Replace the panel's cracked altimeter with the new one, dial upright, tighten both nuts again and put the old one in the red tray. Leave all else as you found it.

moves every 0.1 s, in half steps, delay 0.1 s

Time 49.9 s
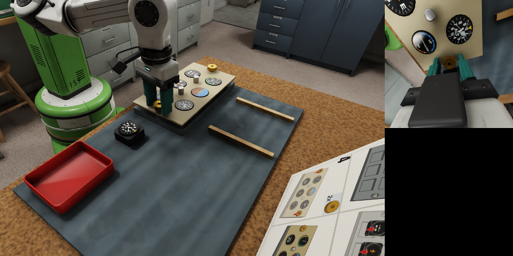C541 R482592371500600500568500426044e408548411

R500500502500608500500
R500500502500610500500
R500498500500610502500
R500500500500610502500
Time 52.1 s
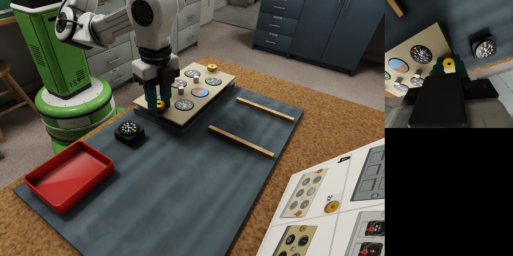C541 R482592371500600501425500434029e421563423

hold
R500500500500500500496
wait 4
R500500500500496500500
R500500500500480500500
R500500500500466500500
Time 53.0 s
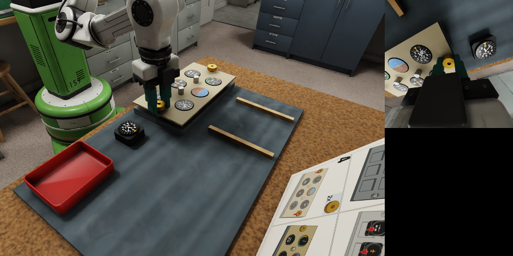C541 R482592371500600501427500432029e421563422

R500500500500460500500
R500500502500458500500
R500500502500458500500
R500500502500458500500
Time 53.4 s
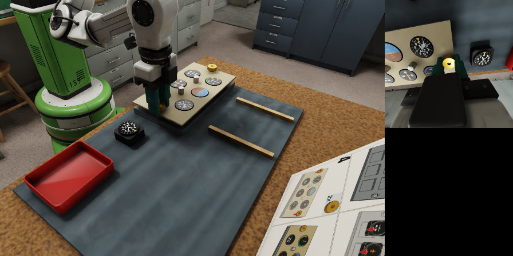C541 R482592371500600500450500413029e419561421

R500500500500458500500
R500500500500458500500
R500500500500460500500
R502500500500460500500
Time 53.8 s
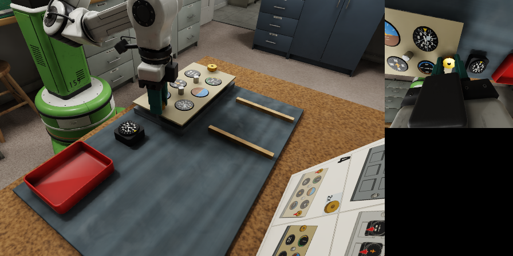C541 R482592371500600500480500402029e417559419

R502500500500458500500
R500498500500458500500
R500498500500458500500
R500498500500470500500
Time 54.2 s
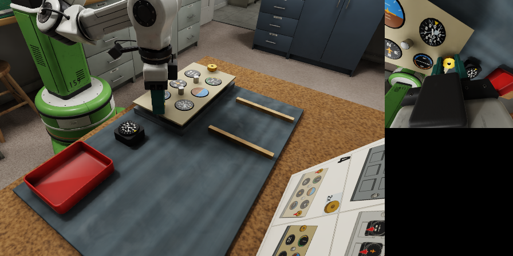C541 R482592371499600500510500401029e414557417

R500498500500486500500
hold
hold
R500498500500490500500
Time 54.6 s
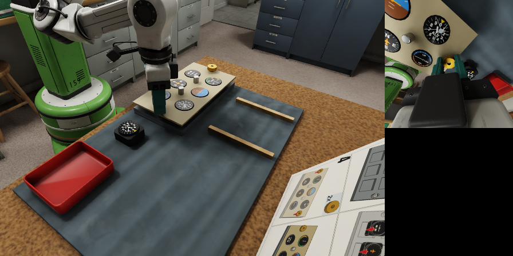C541 R482592371499600500521500402029e413555416

R500498500500452500500
R502498500500412500500
R502498500500394500500
R502498500500390500500
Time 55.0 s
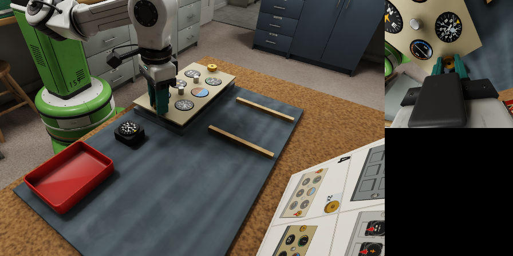C541 R482592371499600500560500420029e411552414

R500498500500390500500
R500498502500390500500
R500498502500390500500
R500498502500390500500
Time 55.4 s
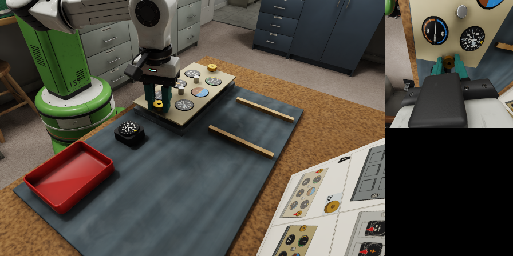C541 R483592370500600499599500489029e406544408

R500498500500392500500
R500498500500392500500
R500498500500390500500
R500498500500400500500
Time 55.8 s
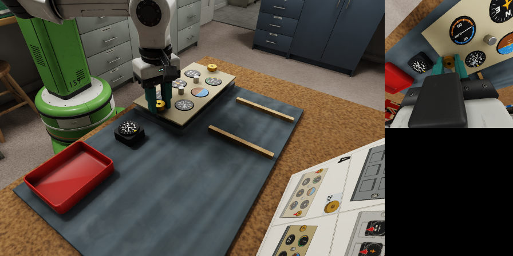C541 R483592371500600499576500565029e403535404

R500498500500440500500
hold
hold
R500498500500500500500
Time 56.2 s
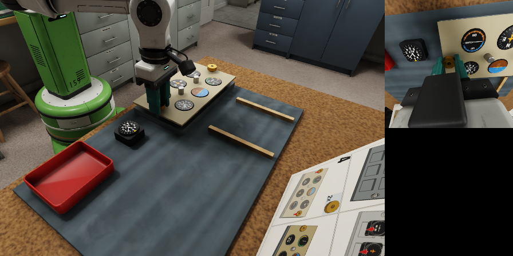C541 R483592371500600499548500588029e402530401

hold
R500496500
hold
hold
R500500500500500500516
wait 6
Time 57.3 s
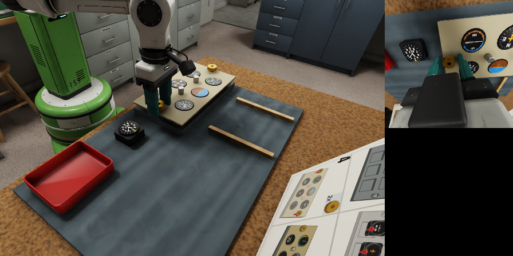C541 R483592371500600499548500588045e402530401

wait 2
R500498500500524500500
R500498502500568500500
R498500502500598500500
R500500502500608500500
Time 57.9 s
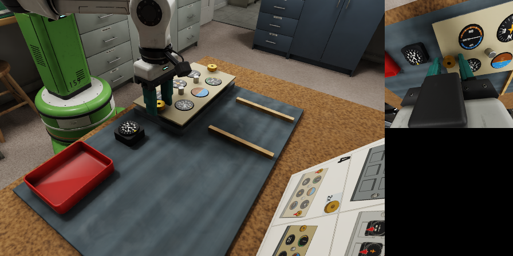C541 R483592371500600499566500575045e403533402

R500500500500610500500
R500500500500610500500
R500500500500610502500
R500500500500610502500
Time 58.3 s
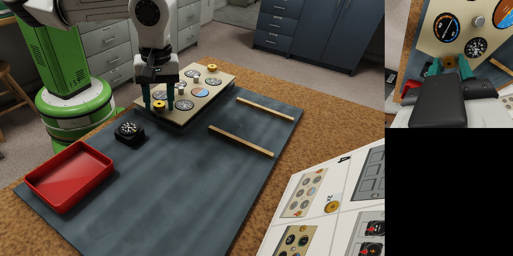C541 R483592371500600499600500504045e405542407

R500500500500610500500
R500500500500608500500
R500500500500608500500
R500500502500610502500
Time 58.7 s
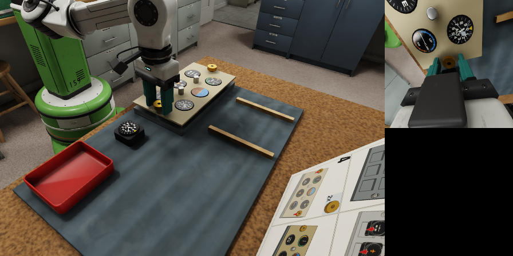C541 R482592371500600500571500430045e411552413

R500500502500610502500
R500500500500610500500
R500500500500610500500
R500500500500598500500
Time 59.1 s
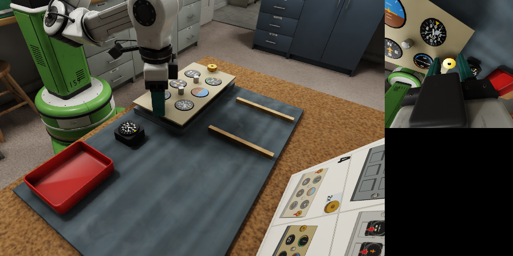C541 R482592371500600501497501400045e418560420

R500500500500558502500
R500500500500520502500
hold
hold
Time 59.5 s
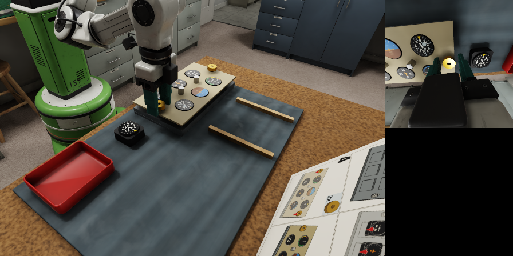C541 R482592371499600501452500412045e421562422

hold
R500500500500500500496
hold
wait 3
R500498500500500500496
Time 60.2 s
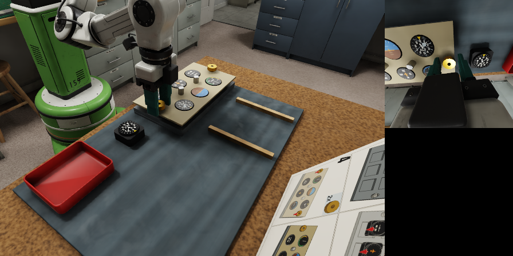C541 R482592371499600501452500412040e421562422

hold
R500498500500500500496
R500500502
R500500502500500500496
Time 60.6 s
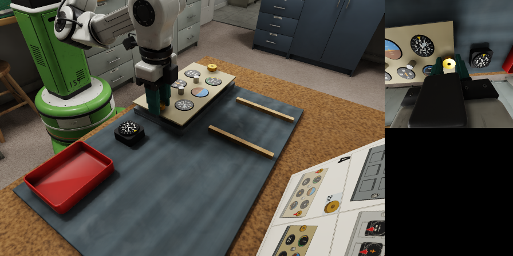C541 R482592371499600501452500412033e421562422

hold
R500500500500500500496
hold
hold
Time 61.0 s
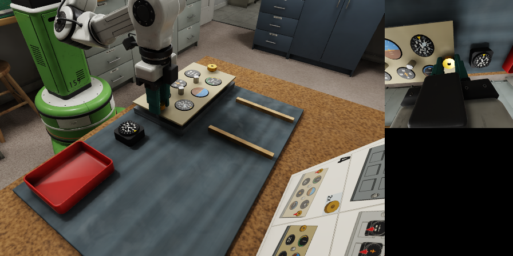C541 R482592371499600501452500412029e421562422

hold
R500500500500500498505
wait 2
R500500500500490500500
R500500500500452500500
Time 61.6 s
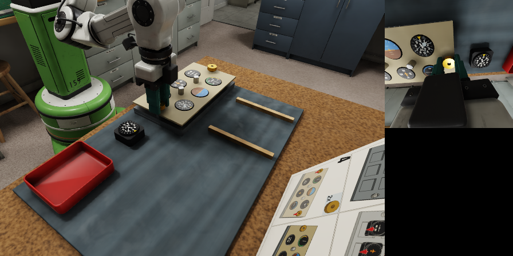C541 R482592371499600501453500412028e421562422

R500500500500414500500
R500500500500398500500
R500500500500394500500
R500500500500394500500
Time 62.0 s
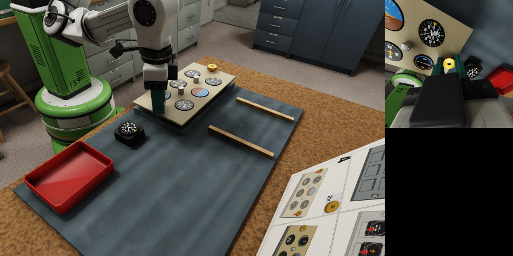C541 R482592371499600500513500401028e417559419

R500500500500394500500
R500500500500394500500
R500500500500394500500
R500500500500396500500
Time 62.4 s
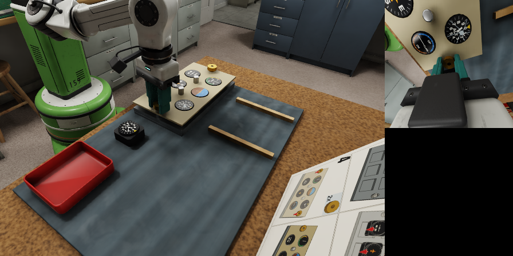C541 R482592371499600500579500439028e411552414

R500498500500396500500
R500498500500394500500
R500498500500394500500
R500498500500394500500
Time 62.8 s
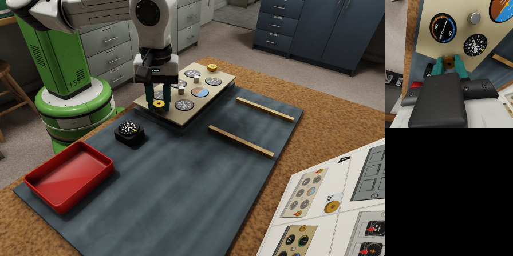C541 R483592371500600499599500513028e406544408

R500498500500394500500
R500498500500394500500
R500500500500404500500
R500500500500442500500
